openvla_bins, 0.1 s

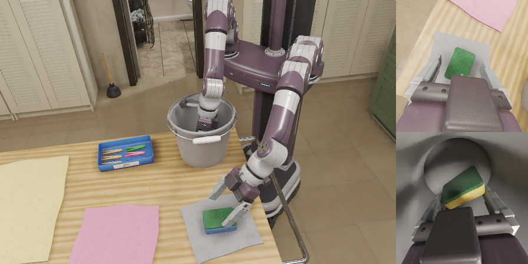R 7 34 1229, -18 79 58, -14 57 -81, 94. L 65 221 961, -59 74 31, -34 -58 74, 94. Camera 1658, -5 -77 -63

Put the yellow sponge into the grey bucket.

128 129 130 129 136 135 255 128 128 128 128 128 128 255
